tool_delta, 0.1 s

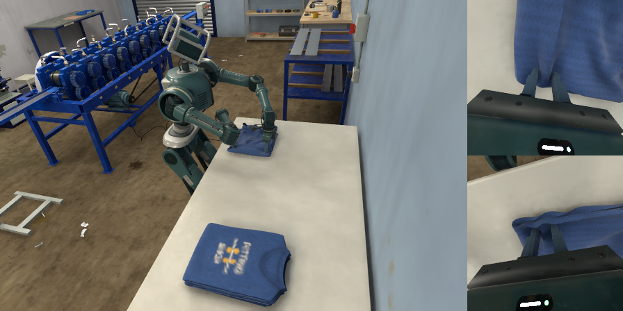R -65 994 1504, 26 96 -8, 27 1 96, 25. L 124 992 1442, -7 100 1, 28 1 96, 27. Base. Camera 1817, -4 58 81, 100 7 0

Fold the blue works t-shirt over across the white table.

R500500501500500500504 L500500500500500500499 B500500500
